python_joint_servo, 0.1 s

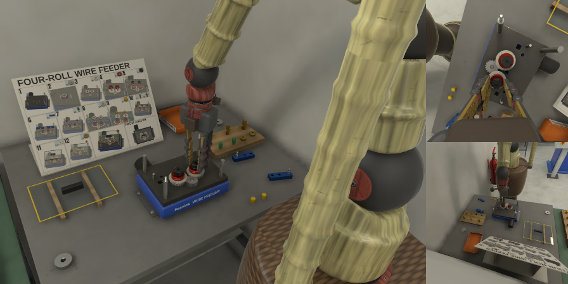R joints -9 10 40 102 0 27 -113, 497 77 115, 0 0 -100, 84 54 0, 33. Torso joints 281. Base. Camera -198 441 726, 71 -42 -57, -46 -88 8
arm.servo_j([-0.162, 0.181, 0.705, 1.773, -0.004, 0.480, -1.973])
arm.gripper.move(0.033)
torso.move(0.281)
base.move(0.000, 0.000, 0.000)

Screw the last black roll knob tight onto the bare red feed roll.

arm.servo_j([-0.161, 0.179, 0.705, 1.774, 0.001, 0.479, -2.444])
